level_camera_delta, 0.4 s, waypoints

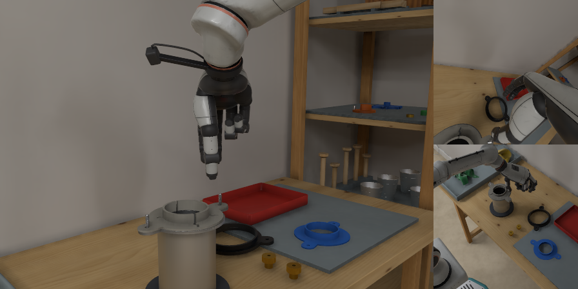R -11 186 828, 1 100 3, -3 -3 100, 88, tips 21 12 177, 33 121 178, 9 121 178, -14 57 93, -31 56 84. Base. Camera 404, 0 18 98, 100 0 0

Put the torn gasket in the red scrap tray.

R459513382499532501502t500500500i500501500m500501500r500500501l500500500 B500500500
